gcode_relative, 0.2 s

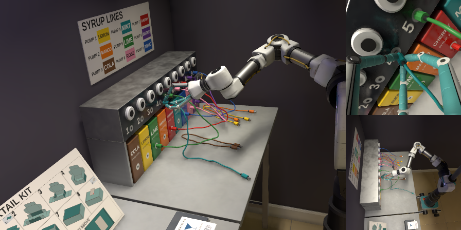R 757 -161 1117, 89 -1 -46, -46 -1 -89, 11, tips 0 -18 197, 9 4 198, -8 4 198. Base. Camera 128 1101 1681, 40 -82 -41, -91 -39 -10

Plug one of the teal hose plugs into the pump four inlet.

G91 G1 X3.5 Y-0.5 Z-0.7 A0.0 B0.0 C0.0 S23.6
